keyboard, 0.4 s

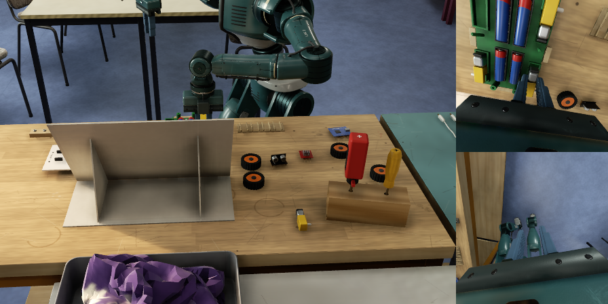R -277 640 1810, 0 100 0, -50 0 86, 30. L -71 768 1326, 0 100 0, 100 0 6, 18. Base. Camera 844, 0 54 84, 100 0 0

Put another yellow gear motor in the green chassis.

L> f11 x6
